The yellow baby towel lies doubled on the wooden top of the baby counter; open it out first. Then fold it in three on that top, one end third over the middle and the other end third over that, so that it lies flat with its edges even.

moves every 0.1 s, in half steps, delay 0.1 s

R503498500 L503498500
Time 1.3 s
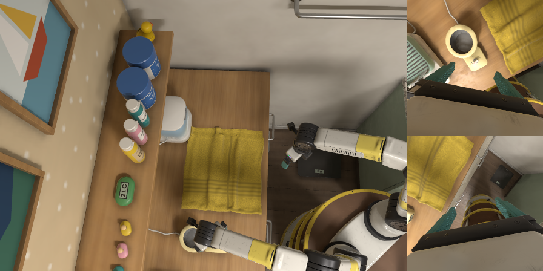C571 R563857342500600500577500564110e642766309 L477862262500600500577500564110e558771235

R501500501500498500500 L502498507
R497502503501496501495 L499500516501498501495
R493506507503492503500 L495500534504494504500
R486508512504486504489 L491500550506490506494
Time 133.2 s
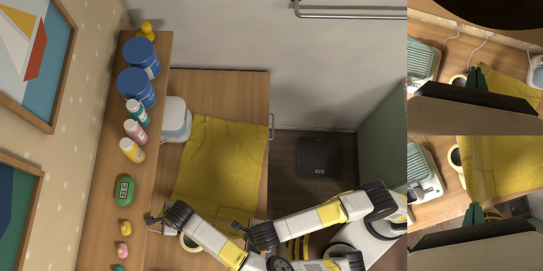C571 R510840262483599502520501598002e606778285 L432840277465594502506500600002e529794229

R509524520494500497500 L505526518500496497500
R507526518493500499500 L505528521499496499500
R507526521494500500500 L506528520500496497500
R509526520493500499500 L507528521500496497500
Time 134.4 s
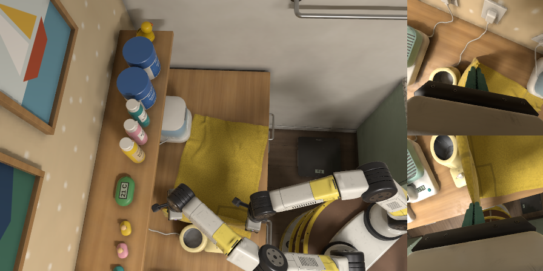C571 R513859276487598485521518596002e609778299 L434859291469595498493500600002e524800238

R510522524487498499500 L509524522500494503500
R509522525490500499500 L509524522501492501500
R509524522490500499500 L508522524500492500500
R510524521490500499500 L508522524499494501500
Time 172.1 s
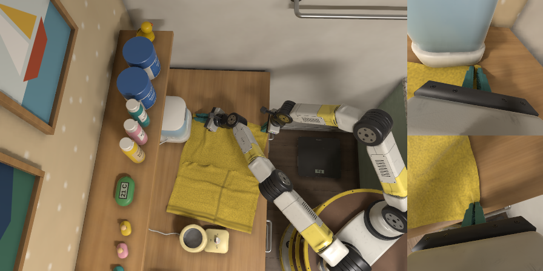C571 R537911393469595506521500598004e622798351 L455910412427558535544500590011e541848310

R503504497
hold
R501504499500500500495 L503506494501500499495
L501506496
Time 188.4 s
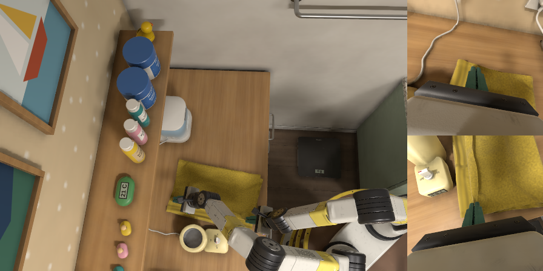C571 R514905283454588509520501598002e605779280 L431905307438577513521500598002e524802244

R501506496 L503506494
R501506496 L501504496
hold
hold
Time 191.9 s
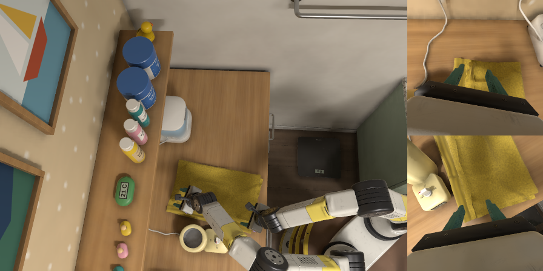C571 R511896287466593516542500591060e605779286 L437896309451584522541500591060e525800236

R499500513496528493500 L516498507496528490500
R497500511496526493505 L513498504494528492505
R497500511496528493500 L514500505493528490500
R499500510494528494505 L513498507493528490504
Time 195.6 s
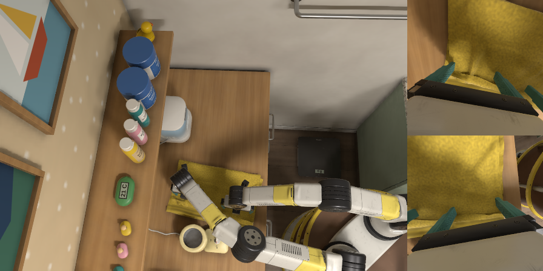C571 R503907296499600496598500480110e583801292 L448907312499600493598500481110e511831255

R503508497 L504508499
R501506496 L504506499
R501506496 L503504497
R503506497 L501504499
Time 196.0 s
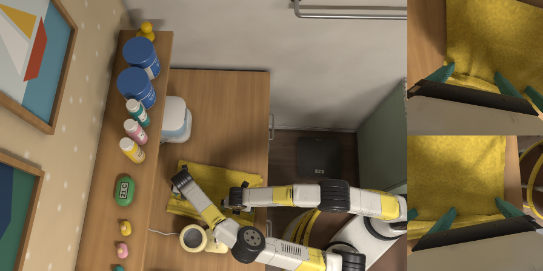C571 R502909296499600496598500480110e583802292 L448909312499600493598500481110e511831255

L503502500e497516506
hold
hold
hold
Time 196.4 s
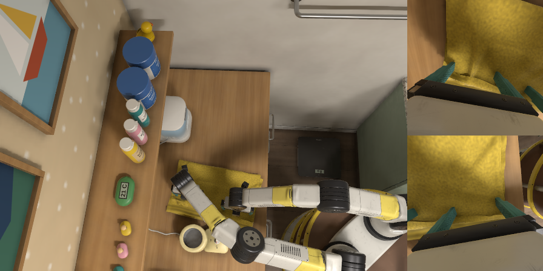C571 R503910295499600496598500480110e582802292 L448910312499600493598500481110e511833254

hold
R501498499 L503498494
R501500496 L501498490
R501500493 L501498487
R503500491 L503498489
R501500490 L501498490
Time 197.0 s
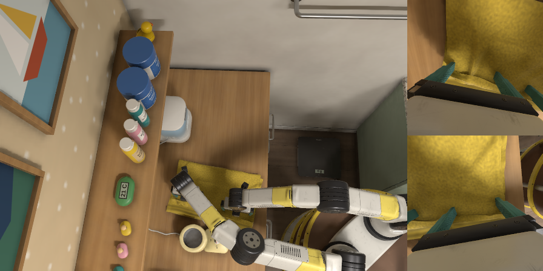C571 R502910295499600496598500480110e582803292 L447910310499600493598500481110e511832253

R500500489 L501498490
R500498489 L503496489
R500498489 L503496489
R500498489 L500496489
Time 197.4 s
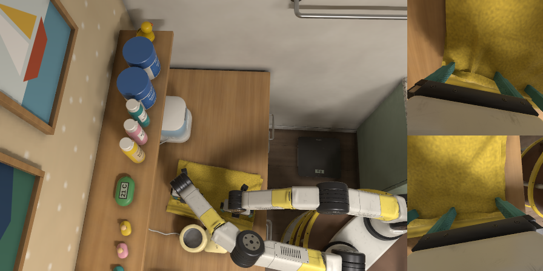C571 R502910292499600496598500480110e582803290 L447910308499600493598500481110e510831251

R503498489 L500498489
R503498489 L503498489
R500498489 L503498489
R500498489 L501498490
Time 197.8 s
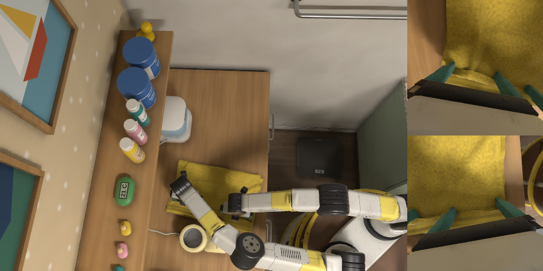C571 R501910290499600496598500480110e582803289 L447910306499600493598500481110e510831249

R500498489 L500498489
R500498489 L500498489
R500498489 L500498489
R500498489 L503498489
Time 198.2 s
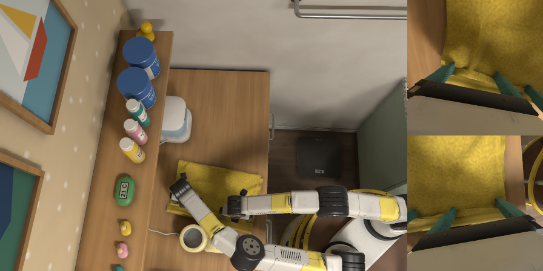C571 R501910288499600496598500480110e581804288 L446910303499600493598500481110e510830247

R500496489 L503498489
R500496492 L503496491
R503498497 L501496496
hold
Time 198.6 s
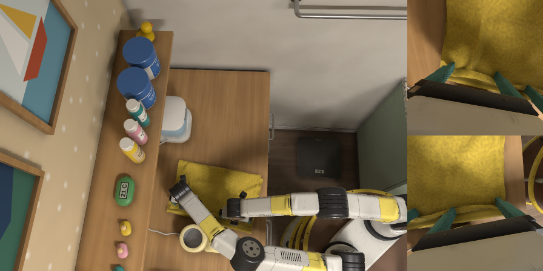C571 R500910285499600496598500480110e581804286 L446910301499600493598500481110e510830245

hold
hold
R503498497 L503498497
R501498493 L501498493
R500498489 L500498489
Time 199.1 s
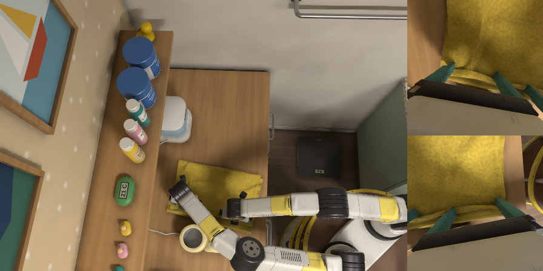C571 R500910285499600496598500480110e581804286 L446910301499600493598500481110e510830245

R501500490 L501496487
R501500490 L501496487
R503498489 L501496487
R503498489 L501496487
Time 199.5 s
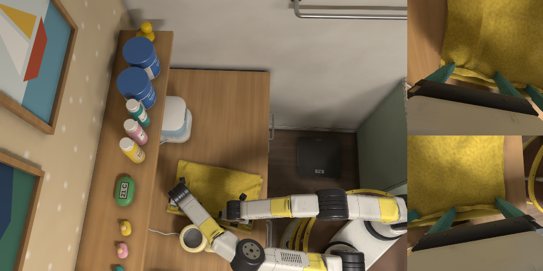C571 R500910283499600496598500480110e581804285 L445910299499600493598500481110e510829243

R501498490 L500496489
R501500490 L501498490
R501500493 L501498493
R503500497
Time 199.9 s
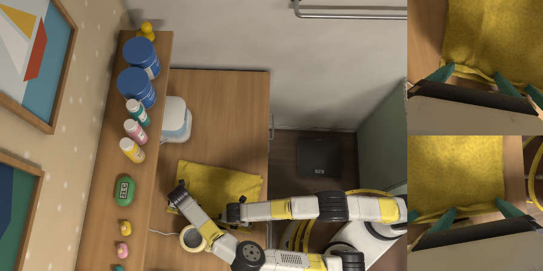C571 R499910281499600496598500480110e581804284 L445910296499600493598500481110e510828242

hold
L504498499
hold
R503498497 L501496496
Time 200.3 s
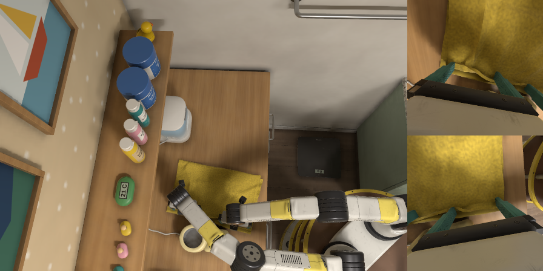C571 R499910280499600496598500480110e581805284 L445910296499600493598500481110e510828241

R501496493 L501496493
R500496492 L501496490
R501496493 L503496489
R501496493 L500494489
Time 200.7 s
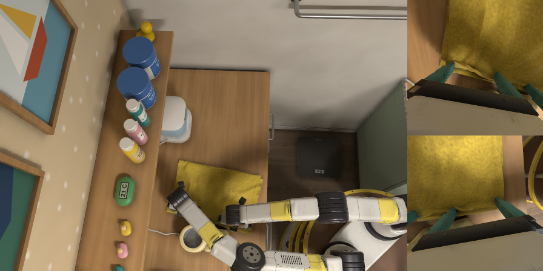C571 R499910279499600496598500480110e580805283 L444910294499600493598500481110e510828240

R500496492 L500494489
R500496492 L500494489
R503496491 L500494489e496510496
R503494491 L501494490
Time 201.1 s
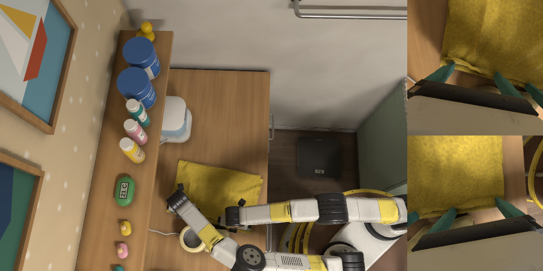C571 R499909277499600496598500480110e580805282 L444909292499600493598500481110e510827239

R501494490 L501496490
R501496490 L501494490
R503496491 L501494490
R503496494 L501496493
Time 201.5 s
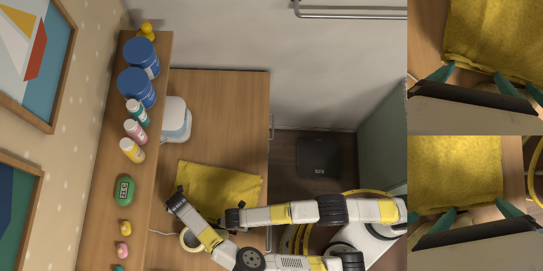C571 R498909275499600496598500480110e580805281 L443908290499600493598500481110e510827237

hold
hold
R501496501 L504496499
R503486500 L504488499
R503474500 L504476499
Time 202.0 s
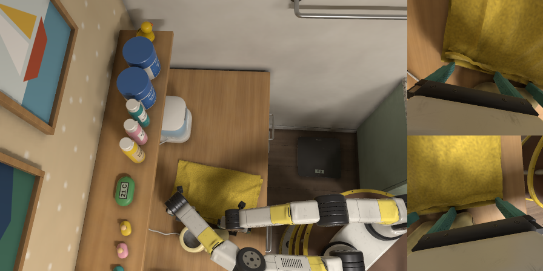C571 R498908275499600496598500480110e580805281 L443908289499600493598500481110e510827236

R503462503 L504464501
R504456507 L503458506
R507456515 L507458515
R509462522 L512462525
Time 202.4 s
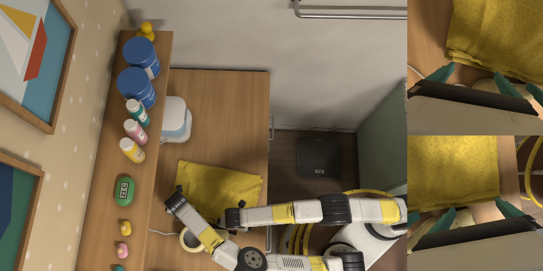C571 R498901276499600496598500480110e582802281 L443902289499600493598500481110e511824237

R511470532 L512470534
R512476537 L513476535
R515484539 L515482539
R515486542 L516486541
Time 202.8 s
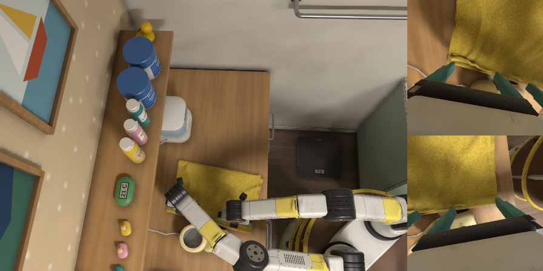C571 R500894282499600496598500480110e585798285 L445895296499600493598500481110e513822243

R516490544 L516492544
R518494542 L515494542
R513496535 L513496535e499516533
R512496525 L512496525
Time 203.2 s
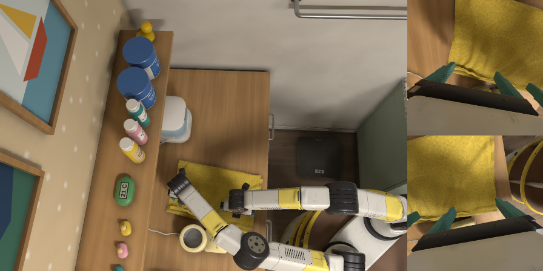C571 R503893292499600496598500480110e587796290 L448893306499600493598499481110e513823250

R509498514 L509496511
hold
hold
L503498500
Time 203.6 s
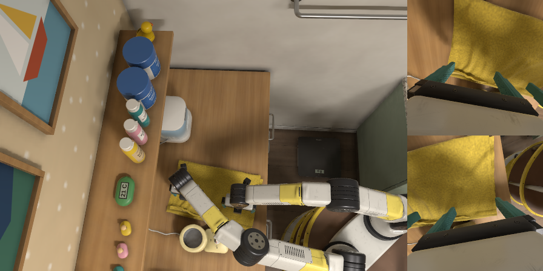C571 R504892295499600496598500480110e588795291 L449893309499600493598500481110e513823252

R501498499500500500491 L503498500500500500493
R497498500 L503500500
R492500500501500501473 L499500499500500500477
R483504500 L494502500
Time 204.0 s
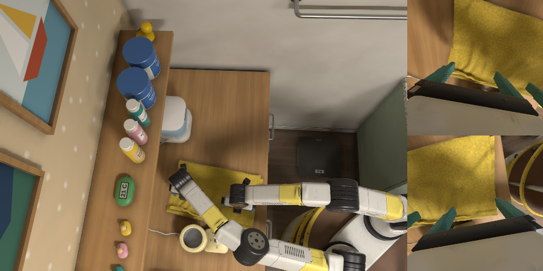C571 R503892295499600496598500480110e588796291 L449893309499600493598499481110e513824253

R475506500500500500462 L493504499501500501471
R472508501 L492506500
R472508501500500500485 L492506500500500500488
R472510501 L492510500
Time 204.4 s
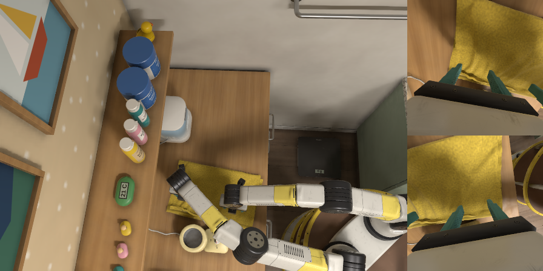C571 R498894296499600496598500480066e583801291 L446894309499600494598500481073e513826254

R473514499500500500488 L492512500501500501490
R476516496 L493514499
R479516496500500503493 L491514497500500500494
R480518498 L493516499
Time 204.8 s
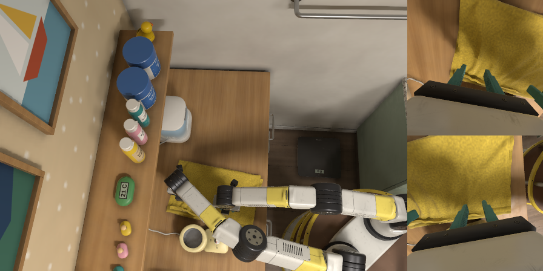C571 R491897295500600496598499480039e578810291 L444898309499600494598500481051e512829256

R483518498 L497518500
R489510497 L500510500501500501500e493526502
R499502499 Le490530496
Le492530500
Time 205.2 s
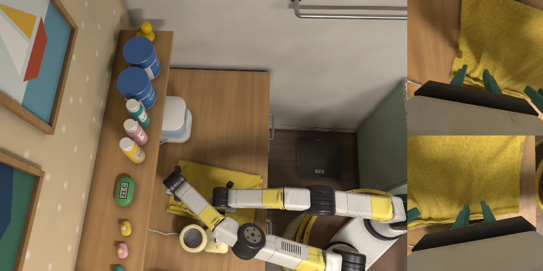C571 R487901295499600496598500480032e574816291 L442901309499600494598500481045e511833257

Le493530504
Le494530506
R503498500500500500503 Le494530506
R499506499 L503504497
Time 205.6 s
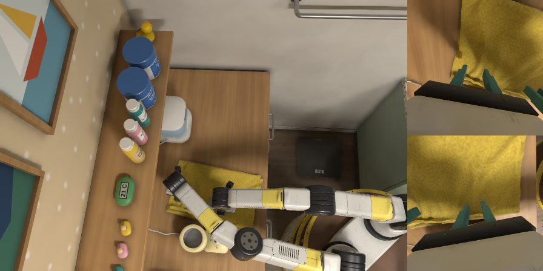C571 R487901295499600496598500480032e575816291 L442901309499600495598500481045e510837255

R490518496 L500516494
R486524495 L497522494
R487524493500502500503 L496526493e497528509
R493520493500500500496 L498522493
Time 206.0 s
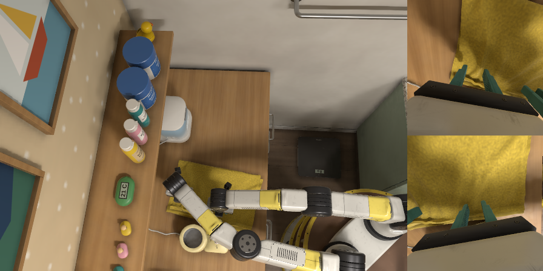C571 R484904294499600496598500480035e572821290 L441904308499600494598500481045e509841254

R496514496 L501516493e497524503
R500506497 L503506494
R503502500500500500506 L504502499
hold
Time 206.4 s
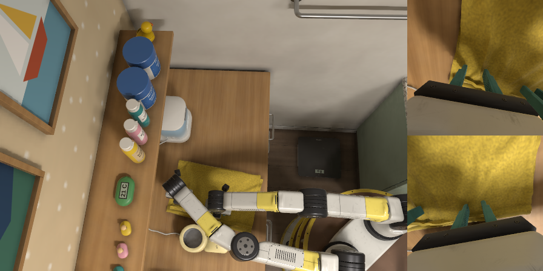C571 R482908293499600496598500480035e570826290 L440909307499600495598500481045e508846253

hold
hold
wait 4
R506498500
hold
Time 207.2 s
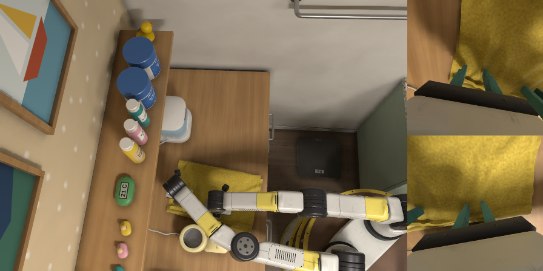C571 R482908293500600496598500480031e570826290 L440908307499600495598500481045e508846253

R506498500
hold
hold
hold
R503500497 L503500497
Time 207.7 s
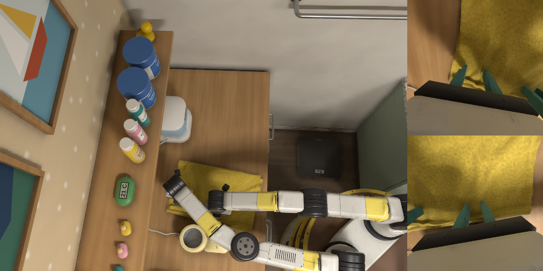C571 R483908293500600496598500480031e570825290 L440908307499600495598500481045e508846253

R503504494 L503504494
R503506491 L504506493
R501506490 L503506491
R500504492 L501504490
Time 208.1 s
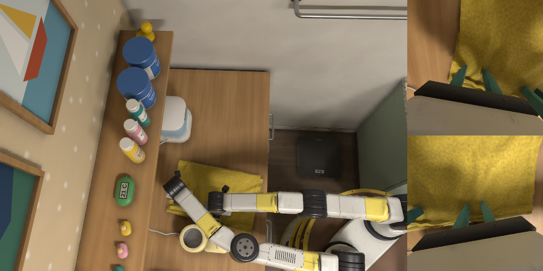C571 R482909292500600496598500480031e570826289 L440910306499600495598500481045e507846252

R503502491 L501500490
R504500493 L503498489
R503498491 L503498489
R503498491 L503498489
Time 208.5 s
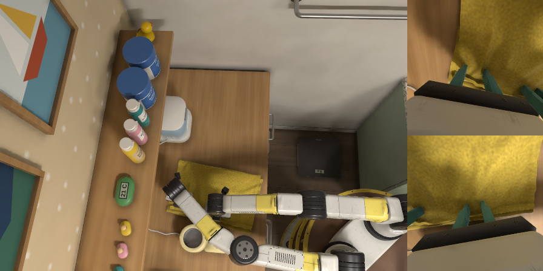C571 R482910290499600496598500480031e570827289 L440910304499600495598500481045e507846250

R503498491 L503498489
R503498491 L501498487
R503498491 L501498487
R503498491 L501496487
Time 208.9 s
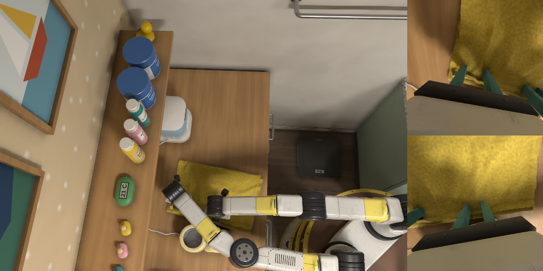C571 R481910288500600496598500480031e570828288 L439911302499600495598500481045e507846247

R503498491 L501496490
R503498491 L501498490
R501498493 L501498487
R501500493 L500498486
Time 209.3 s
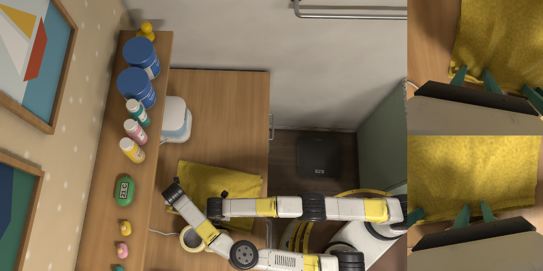C571 R481910286499600496598500480031e569828287 L439910299499600495598500481045e507846245

R503500491 L501498487
R503498491 L503496489
R504498493 L503496491
R504498496 L503498494500500500497
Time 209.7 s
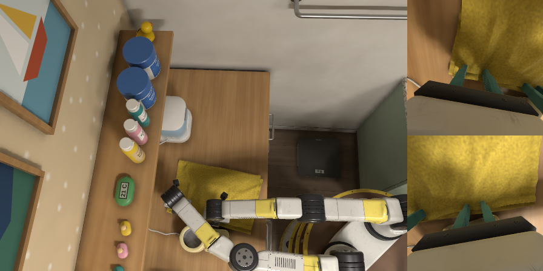C571 R481910285500600496598500480031e569829286 L438910297499600495598500481045e506845243

L504498499500500500496
L504498499500500500509
hold
hold
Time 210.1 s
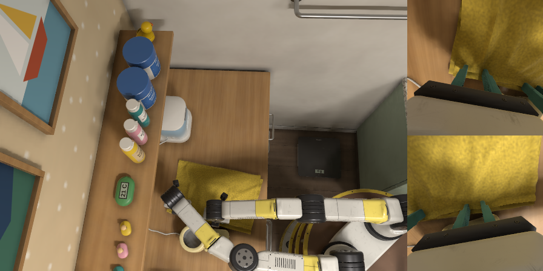C571 R481910284500600496598500480031e569830285 L439910296499600495598500481041e506845242

hold
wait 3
R504498499 L501498496
L501498490
R504498496 L503498489
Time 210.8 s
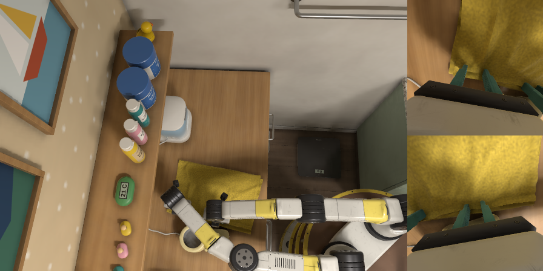C571 R481910284500600496598500480031e569830285 L438910296499600495598500481044e506845242

L501496490
R504498496 L501496493
R504496496 L503496491
R504496496 L503496491
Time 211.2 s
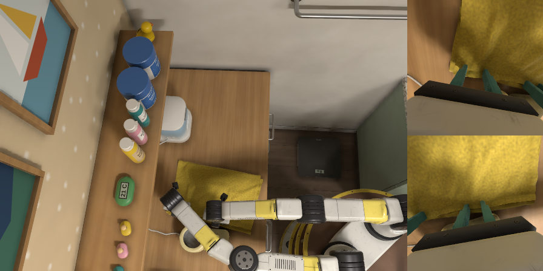C571 R480910284500600496598500480031e569830285 L438910294499600495598500481044e506845241

R503498497 L501496493
hold
hold
hold
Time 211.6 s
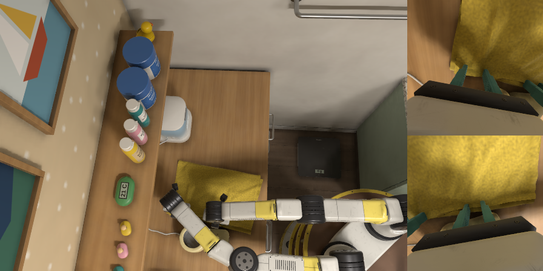C571 R480910283500600496598500480031e569830285 L438910293499600495598500481044e506845240

R506488500 L504488499e499508507
R506476500 L504478499
R507464498 L503466500
R510454501500500500503 L504456504500500500505
